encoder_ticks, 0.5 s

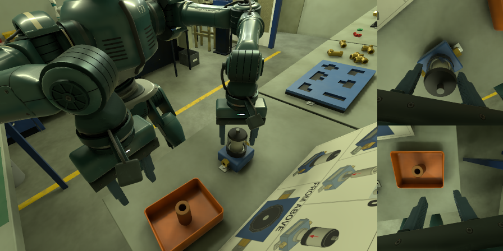R joints 96 52 -88 97 -86 96 -135, 481 -264 161, 1 0 -100, 0 -100 0, 50. L joints 89 11 -93 73 -90 87 -171, 514 14 79, -1 0 -100, -80 -61 0, 66. Torso joints 398. Base. Camera 701 -312 455, -58 50 -65, 71 69 -10
3139,2638,1047,3150,1070,3142,515,50,3057,2174,991,2881,1023,3036,108,66,398,0,0,2048

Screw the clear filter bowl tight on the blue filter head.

3134,2639,1045,3152,1066,3136,516,50,3127,2202,1026,2929,1075,3099,141,80,403,0,0,2048
